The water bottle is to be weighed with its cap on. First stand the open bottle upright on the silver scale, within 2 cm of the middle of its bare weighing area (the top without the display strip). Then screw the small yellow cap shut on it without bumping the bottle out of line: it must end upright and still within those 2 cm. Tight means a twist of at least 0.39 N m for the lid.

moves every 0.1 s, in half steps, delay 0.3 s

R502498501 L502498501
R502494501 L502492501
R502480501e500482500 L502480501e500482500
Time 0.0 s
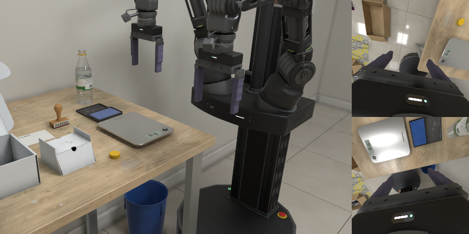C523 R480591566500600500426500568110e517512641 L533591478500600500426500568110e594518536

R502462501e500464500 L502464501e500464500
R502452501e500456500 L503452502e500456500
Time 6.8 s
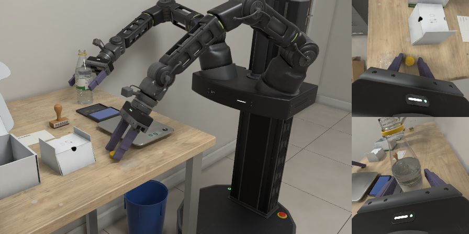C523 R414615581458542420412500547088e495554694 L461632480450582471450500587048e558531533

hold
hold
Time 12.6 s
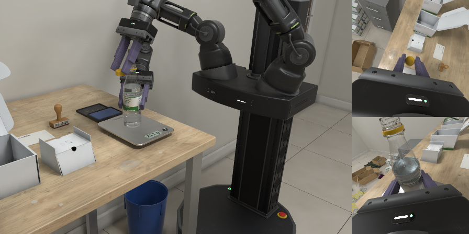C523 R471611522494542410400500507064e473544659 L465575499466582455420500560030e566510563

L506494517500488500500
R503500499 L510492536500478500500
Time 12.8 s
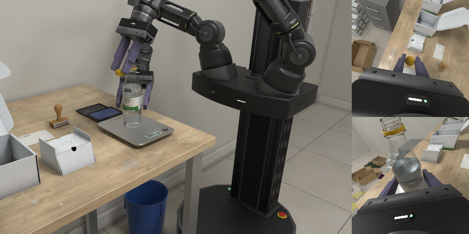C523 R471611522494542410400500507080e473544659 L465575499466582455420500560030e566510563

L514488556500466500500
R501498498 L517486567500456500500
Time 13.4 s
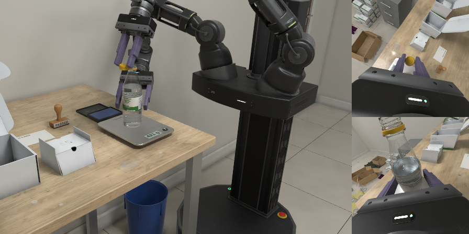C523 R471611521494543410400500507080e473544658 L467573510478582448408499539030e563513573

L512502532501480498500
R503498499500500500475 L507508516501490498500
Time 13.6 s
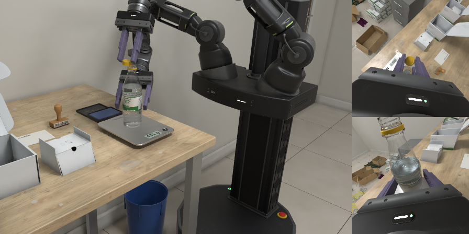C523 R470611521494543410400500507080e473544658 L468572516485582445403500526030e560517578

L506506506
L503502502500498500500
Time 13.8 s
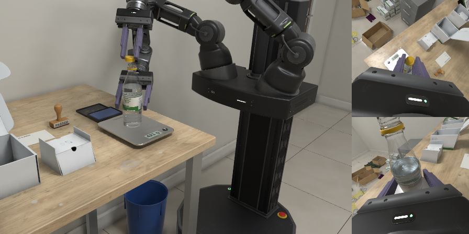C523 R470611521494543410400500507080e473544658 L470571524494582443400500509030e557520580

hold
hold
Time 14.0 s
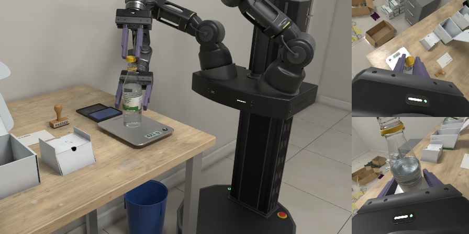C523 R470611521494543410400500507080e473544658 L470572526497582443400500505030e556522580

hold
hold
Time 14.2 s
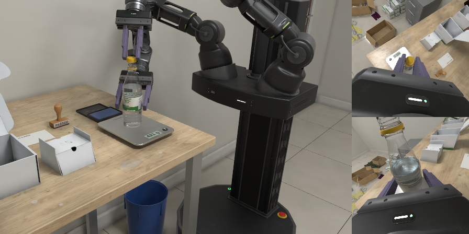C523 R470611521494543410400500507074e473544658 L470572526498582443400500504030e555522580

hold
R503498499500500500492
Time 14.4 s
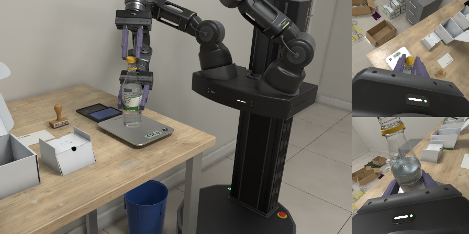C523 R471611521494543410400500507062e473544658 L470572526498582443400501504030e555523580

hold
hold
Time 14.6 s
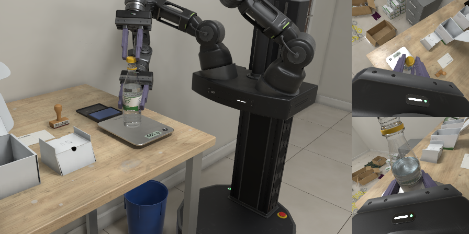C523 R470611521494543410400500507061e473544658 L470572526498582443400501504030e555522580

hold
hold
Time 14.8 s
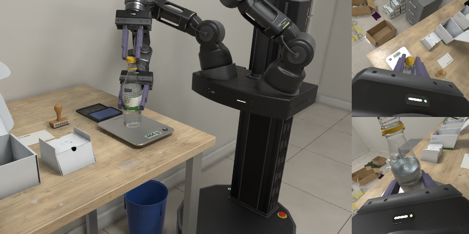C523 R470611521494543410400500507061e473544658 L470572526498582443400501504030e555522580

hold
hold
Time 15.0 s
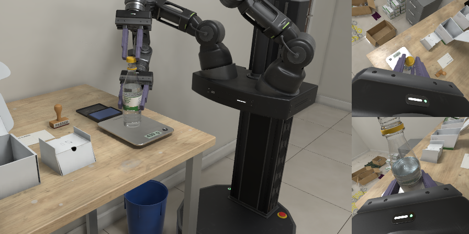C523 R470611521494543410400500507061e473544658 L470572526498582443400501504030e555522580

hold
L504498500
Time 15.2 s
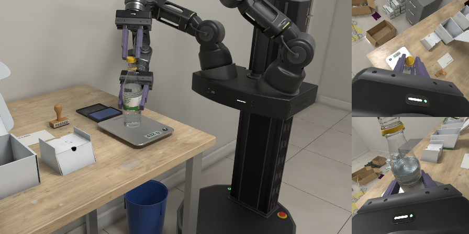C523 R470611521494543410400500507061e473544658 L470572526498582443400501504030e555522580

hold
hold
